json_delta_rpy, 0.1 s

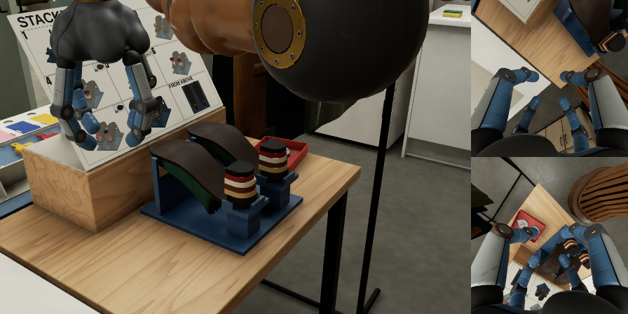R 386 -415 271, 0 0 -100, 12 99 0, 69, tips 0 -45 179, 45 0 179, -1 44 179, -45 0 179. L 530 40 268, 0 0 -100, -10 -99 0, 65, tips 0 42 179, 42 0 179, 0 -42 179, -42 0 179. Camera 59 504 529, 45 -78 -44, -87 -49 -1

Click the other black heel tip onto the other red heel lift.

{"right": {"position": {"x": 0.0, "y": -1.9, "z": 1.2}, "grip": 0.35}}
